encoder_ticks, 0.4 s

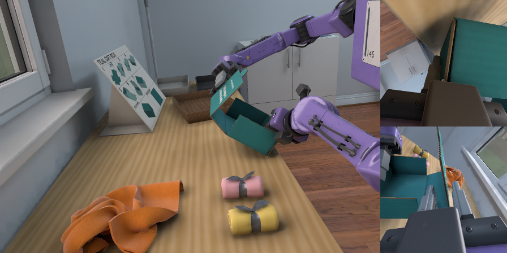R joints 46 76 117 107 4 -57 -136, 481 -180 940, 18 98 -11, 65 -4 76, 30. L joints 49 41 94 126 18 36 -22, 369 -88 825, 30 -83 -47, 81 -4 58, 14. Torso joints 684. Base. Camera 535 733 1172, 6 -93 -35, -99 -3 -11
2574,2914,3374,3266,2089,1397,500,30,2609,2517,3116,3487,2248,2454,1797,14,684,0,0,2048

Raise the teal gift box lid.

2584,2914,3369,3267,2077,1407,528,30,2614,2516,3114,3484,2263,2452,1797,0,684,0,0,2048
